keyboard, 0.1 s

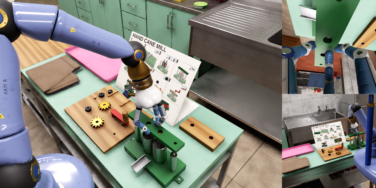R 27 550 492, 26 94 -24, 89 -13 45, 28, tips 0 -38 146, 19 11 146, 5 -2 133. Base. Camera 720, -3 64 77, 100 5 0

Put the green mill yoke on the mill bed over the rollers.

> i1 e1 l1 x15
